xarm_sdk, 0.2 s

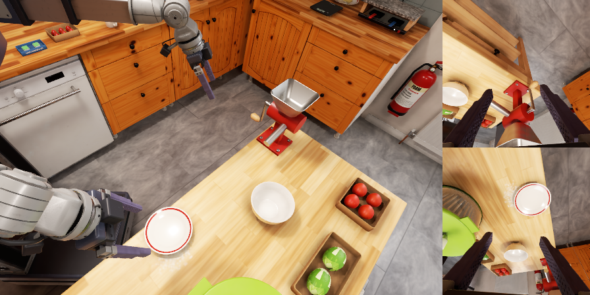R 616 -289 253, 39 18 -90, -35 94 3, 80. L 748 170 249, 40 0 -92, 0 100 0, 80. Camera 738 -451 746, 7 60 -79, 100 0 8
right.set_servo_cartesian([615.5, -289.4, 252.7, 177.9, 25.5, -160.3])
right.set_gripper_position(850)
left.set_servo_cartesian([748.1, 170.0, 249.2, -179.8, 23.5, 180.0])
left.set_gripper_position(850)

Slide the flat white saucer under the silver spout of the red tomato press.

right.set_servo_cartesian([579.9, -272.0, 268.0, 179.1, 32.9, -153.7])
left.set_servo_cartesian([732.3, 170.0, 262.6, -179.5, 30.4, 180.1])
